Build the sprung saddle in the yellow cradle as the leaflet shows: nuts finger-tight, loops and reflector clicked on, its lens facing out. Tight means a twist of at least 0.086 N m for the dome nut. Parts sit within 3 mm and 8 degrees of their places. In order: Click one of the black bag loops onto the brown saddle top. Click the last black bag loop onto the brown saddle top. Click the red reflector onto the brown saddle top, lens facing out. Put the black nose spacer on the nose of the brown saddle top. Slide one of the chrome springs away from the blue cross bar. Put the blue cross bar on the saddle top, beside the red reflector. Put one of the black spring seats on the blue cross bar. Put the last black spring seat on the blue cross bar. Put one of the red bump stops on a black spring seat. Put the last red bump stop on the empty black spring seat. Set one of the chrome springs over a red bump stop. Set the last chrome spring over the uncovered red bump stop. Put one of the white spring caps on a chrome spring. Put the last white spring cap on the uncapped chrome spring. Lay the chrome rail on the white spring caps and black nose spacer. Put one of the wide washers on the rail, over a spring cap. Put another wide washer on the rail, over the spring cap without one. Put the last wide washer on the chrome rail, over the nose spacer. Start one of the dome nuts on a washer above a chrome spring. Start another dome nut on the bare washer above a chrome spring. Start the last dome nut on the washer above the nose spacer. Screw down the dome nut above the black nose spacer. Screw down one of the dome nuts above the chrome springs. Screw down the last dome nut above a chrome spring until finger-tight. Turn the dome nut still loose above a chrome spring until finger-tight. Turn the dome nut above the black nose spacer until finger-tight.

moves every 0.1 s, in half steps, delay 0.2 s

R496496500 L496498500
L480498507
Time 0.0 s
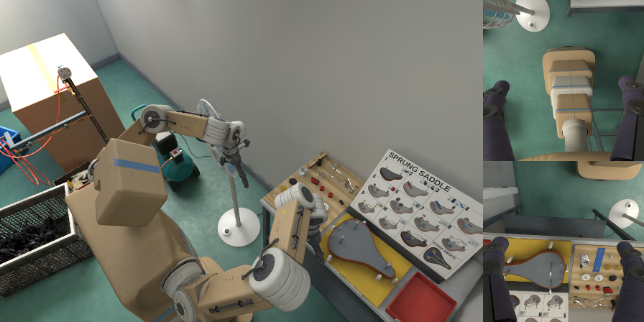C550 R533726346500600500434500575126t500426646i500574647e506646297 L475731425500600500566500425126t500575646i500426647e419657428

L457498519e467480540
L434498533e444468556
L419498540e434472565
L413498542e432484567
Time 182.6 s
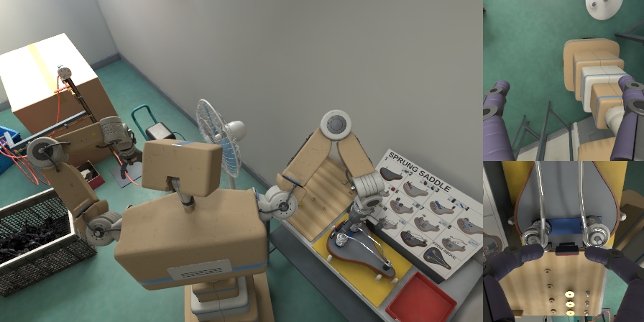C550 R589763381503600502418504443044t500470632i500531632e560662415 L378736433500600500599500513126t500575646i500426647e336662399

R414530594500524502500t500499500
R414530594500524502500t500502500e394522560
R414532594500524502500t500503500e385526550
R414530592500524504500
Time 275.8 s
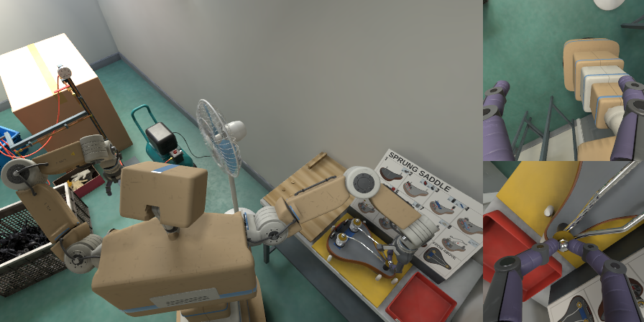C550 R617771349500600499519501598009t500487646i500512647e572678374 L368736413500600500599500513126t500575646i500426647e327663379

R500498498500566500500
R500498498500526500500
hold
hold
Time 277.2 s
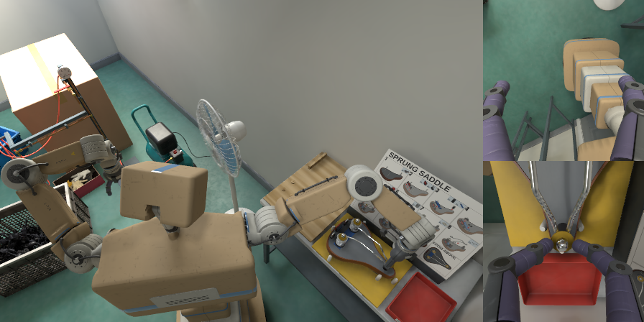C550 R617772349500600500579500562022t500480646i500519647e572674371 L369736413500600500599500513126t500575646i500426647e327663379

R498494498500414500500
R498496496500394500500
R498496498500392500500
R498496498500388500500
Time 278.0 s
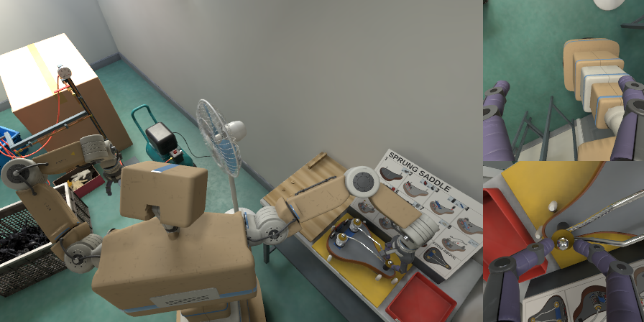C550 R617771350500600500468500595022t500481646i500519647e573680375 L369736413500600500599500513126t500575646i500426647e327663379

R498498498500388500500e500506504
R498498498500388500500
R498496498502390500500e500498498
R498496498502390500500
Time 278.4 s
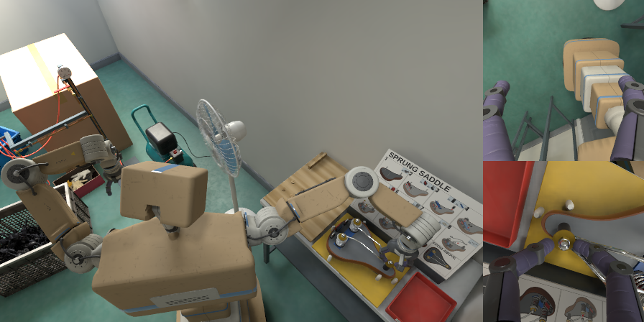C550 R617771349500600500409500541022t500481646i500519647e574683376 L369737413500600500599500513126t500575646i500426647e327663379

R498498498500390500500e500496498
R498498496500390500500
R498496498500390500500e500500500
R500496496500390500500e498496500
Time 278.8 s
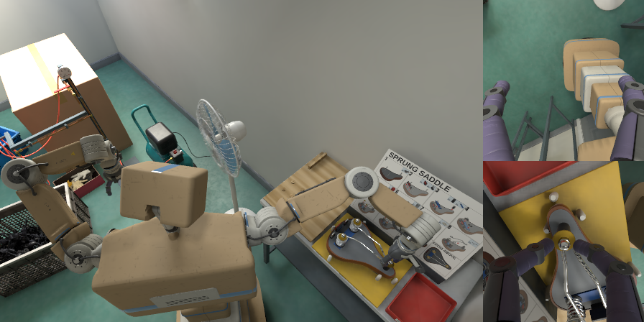C550 R617771350500600500407500462022t500481646i500519647e574684376 L369736413500600500599500513126t500575646i500426647e327663379

R498496498500390500500e500496498
R498496496500392500500e500498500
R498498498500392500500e500498500
R498498498500390500500
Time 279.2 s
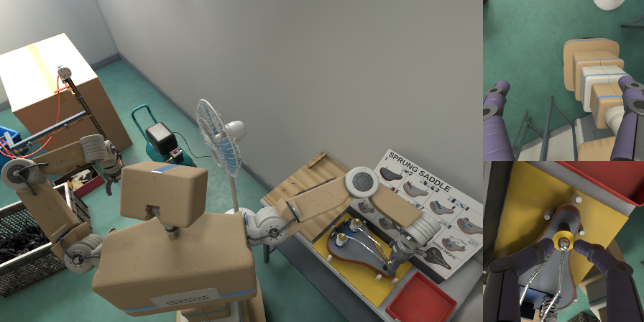C550 R617771349500600500455500411022t500481646i500519647e574683376 L369736413500600500599500513126t500575646i500426647e327663379

R500496498502390500500e500500498
R498498498502388500500
R498498498500388500500e500498498
R498496496500388500500e500496498
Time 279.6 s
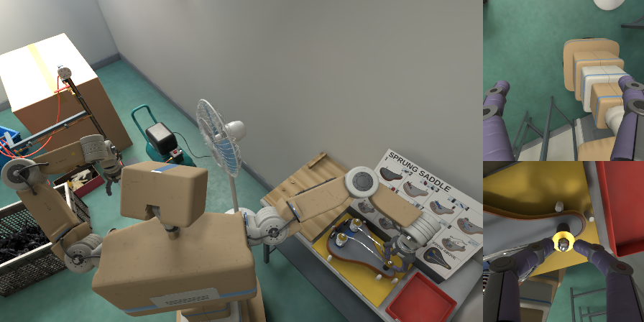C550 R617771349500600500542500409022t500481646i500519647e574683376 L369737413500600500599500513126t500575646i500426647e327663379

R498496498500396500500t500506500i500494500
R500498498500434500500e500504502
R498502498500474500500t500506500i500494500
Rt500501500i500494500
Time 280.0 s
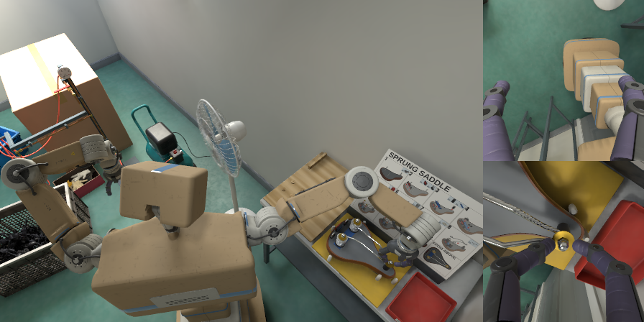C550 R617771349500600500593500463017t500484646i500517647e574684376 L369736413500600500599500513126t500575646i500426647e327663379

R500498496500508500500i500494500
R500498498500546500500t500504498i500495497
R498498498500586500500t500508497i500492496
R498498498500608500500
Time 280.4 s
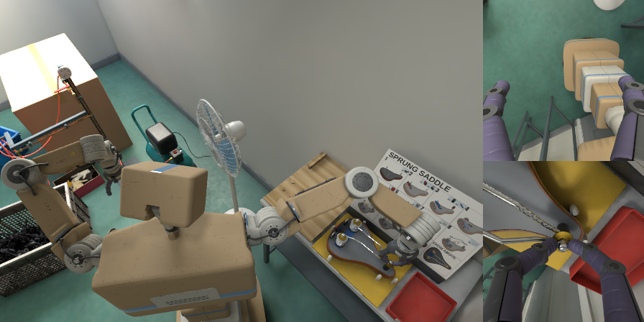C550 R617771349500600500593500462011t500485647i500512648e574684376 L369736413500600500599500513126t500575646i500426647e327663379

R498496496500612500500i500492497
R498496496500612500500
R498498498500610498500i500491497e498490496
R498496498500614498500e498498504
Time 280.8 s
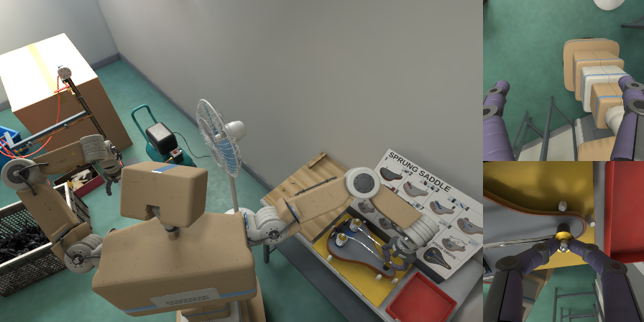C550 R617772349500600500541500409009t500487646i500513647e573680374 L369736413500600500599500513126t500575646i500426647e327663379

R498496498500612500500e500504504
R498498498500610500500
R498498498500610500500e500500500
R498496498500610500500e500504504
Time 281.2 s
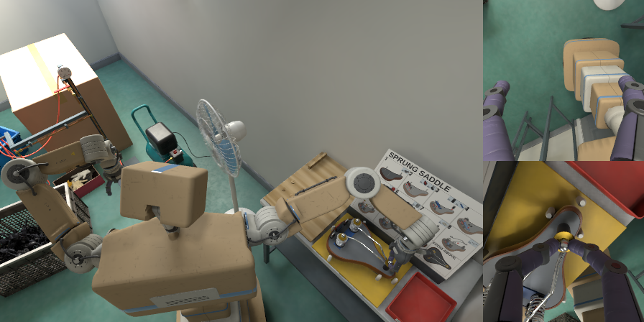C550 R617772349500600500460500408009t500487646i500513647e573679374 L369736413500600500599500513126t500575646i500426647e327663379

R498498498500612500500
R498498498500614500500e500498498
R498496498500610500500e500506504
R498498500500610500500e500506506
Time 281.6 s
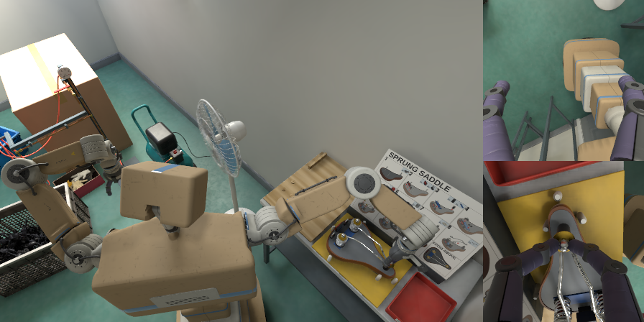C550 R617772349500600500406500467009t500487646i500513647e573678374 L369736413500600500599500513126t500575646i500426647e327663379

R498498500500610500500
R498498500500610500500e500500500
R498498500500612500500e500506504
R500498500500614500500
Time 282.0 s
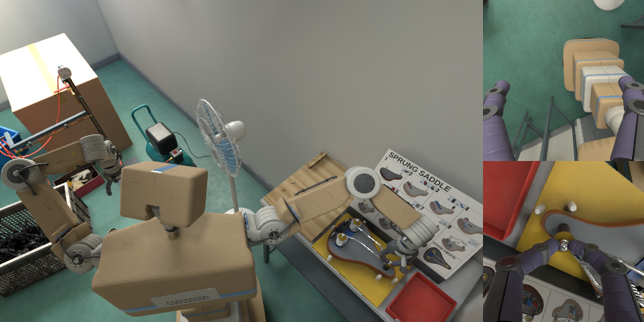C550 R617772349500600500411500545009t500487646i500513647e573678374 L369736413500600500599500513126t500575646i500426647e327663379

R500498500500610498500e500498498
R500498498500610498500e500504504
R500498498500612500500e502502498
R500498498502614500500e502500496
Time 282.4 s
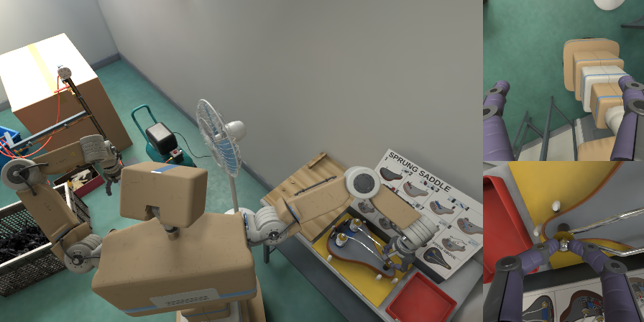C550 R617772349500600499472501596009t500487646i500513647e573678374 L368736413500600500599500513126t500575646i500426647e327663379

R500498498500614498500
R500496498500610498500
R500496498500604500500
R500498498500566500500
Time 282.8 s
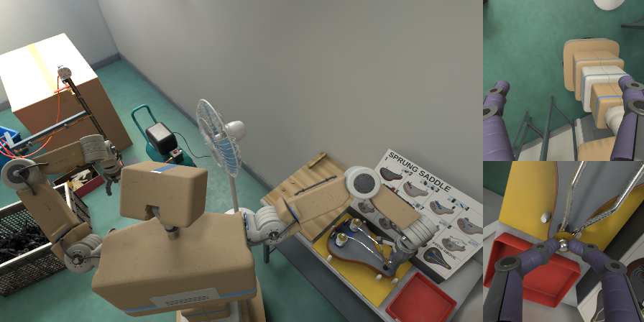C550 R617772349500600499552501585009t500486646i500512647e573678374 L369736413500600500599500513126t500575646i500426647e327663379

R500498498500524500500
hold
hold
R498498498500500498500
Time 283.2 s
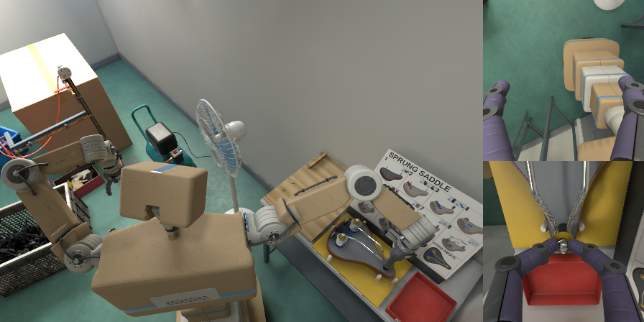C550 R617772349499600500581501559009t500486646i500512647e572675371 L368736413500600500599500513126t500575646i500426647e327663379

Rt500505498i500494497
Rt500502499i500498499
Rt500499500i500501500
Rt500497500i500503500
